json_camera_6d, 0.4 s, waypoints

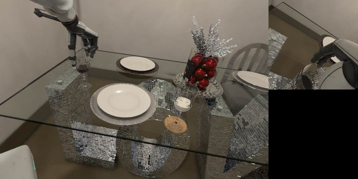R -265 -162 761, -9 83 54, 32 -49 81, 112, tips 21 0 177, 34 133 178, 9 133 178, -14 57 94, -31 56 84. Camera 1251, 9 -83 -55
{"arm": {"position": [-0.265, -0.162, 0.761], "rotation": [-0.944, -0.246, 0.220, 0.318, -0.494, 0.809], "gripper": 0.112, "thumb": [0.021, 0.000, 0.177], "index": [0.034, 0.133, 0.178], "middle": [0.009, 0.133, 0.178], "ring": [-0.014, 0.057, 0.094], "little": [-0.031, 0.056, 0.084]}}

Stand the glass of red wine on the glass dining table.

{"arm": {"position": [-0.263, -0.170, 0.755], "rotation": [-0.944, -0.246, 0.221, 0.318, -0.495, 0.809], "gripper": 0.130, "thumb": [0.021, -0.009, 0.177], "index": [0.034, 0.143, 0.178], "middle": [0.009, 0.143, 0.178], "ring": [-0.014, 0.057, 0.094], "little": [-0.030, 0.055, 0.085]}}
